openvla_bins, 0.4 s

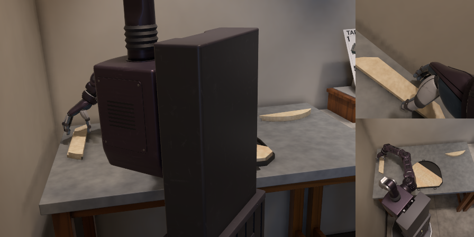R -362 45 1416, 4 97 25, -99 8 -14, 61, tips 12 3 105, 17 76 106, 3 77 106, -11 76 102, -23 78 91. Base. Camera 527, -5 -95 -32

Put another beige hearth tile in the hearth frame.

126 140 133 129 130 128 194 128 128 128 128 128 128 128 128 128 128 128 128 128 128 128 128 128 128
